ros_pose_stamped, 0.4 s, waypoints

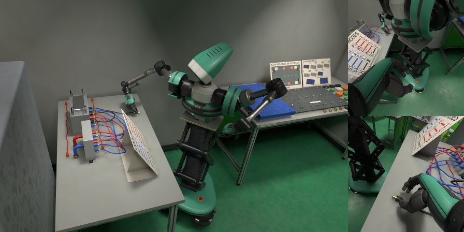R 15 -571 901, -22 25 -94, 80 60 -3, 28, tips 15 25 124, 24 69 125, 6 68 125, -10 40 66, -22 39 59. L 253 291 1143, -35 20 -92, 32 94 9, 29, tips 15 -25 124, 24 -69 125, 7 -68 125, -10 -40 66, -21 -39 60. Base. Camera 1541 466 2093, -76 -34 -56, -45 89 8
right_pose: {position: {x: 0.0152, y: -0.5707, z: 0.9007}, orientation: {x: -0.441, y: -0.881, z: -0.062, w: 0.157}}
right_gripper: {position: 0.0279}
right_thumb: {thumb_x: 0.0147, thumb_y: 0.0255, thumb_z: 0.1243}
right_index: {index_x: 0.0240, index_y: 0.0685, index_z: 0.1251}
right_middle: {middle_x: 0.0063, middle_y: 0.0683, middle_z: 0.1249}
right_ring: {ring_x: -0.0098, ring_y: 0.0402, ring_z: 0.0661}
right_little: {little_x: -0.0216, little_y: 0.0388, little_z: 0.0594}
left_pose: {position: {x: 0.2533, y: 0.2908, z: 1.1425}, orientation: {x: -0.153, y: -0.967, z: -0.074, w: 0.192}}
left_gripper: {position: 0.0288}
left_thumb: {thumb_x: 0.0152, thumb_y: -0.0249, thumb_z: 0.1242}
left_index: {index_x: 0.0241, index_y: -0.0688, index_z: 0.1248}
left_middle: {middle_x: 0.0065, middle_y: -0.0684, middle_z: 0.1253}
left_ring: {ring_x: -0.0099, ring_y: -0.0401, ring_z: 0.0662}
left_little: {little_x: -0.0212, little_y: -0.0389, little_z: 0.0599}
base: {forward: 0.0000, left: 0.0000, turn_left: 0.000}

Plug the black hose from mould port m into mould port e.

right_pose: {position: {x: 0.0074, y: -0.5704, z: 0.8653}, orientation: {x: -0.451, y: -0.876, z: -0.106, w: 0.135}}
right_gripper: {position: 0.0282}
right_thumb: {thumb_x: 0.0148, thumb_y: 0.0252, thumb_z: 0.1237}
right_middle: {middle_x: 0.0063, middle_y: 0.0690, middle_z: 0.1251}
right_ring: {ring_x: -0.0099, ring_y: 0.0395, ring_z: 0.0657}
right_little: {little_x: -0.0214, little_y: 0.0389, little_z: 0.0594}
left_pose: {position: {x: 0.2536, y: 0.2906, z: 1.1428}, orientation: {x: -0.153, y: -0.967, z: -0.075, w: 0.192}}
left_gripper: {position: 0.0292}
left_thumb: {thumb_x: 0.0152, thumb_y: -0.0247, thumb_z: 0.1242}
left_index: {index_x: 0.0243, index_y: -0.0686, index_z: 0.1249}
left_middle: {middle_x: 0.0065, middle_y: -0.0691, middle_z: 0.1254}
left_ring: {ring_x: -0.0100, ring_y: -0.0401, ring_z: 0.0663}
left_little: {little_x: -0.0210, little_y: -0.0395, little_z: 0.0593}
base: {forward: 0.0001, left: -0.0001, turn_left: 0.000}
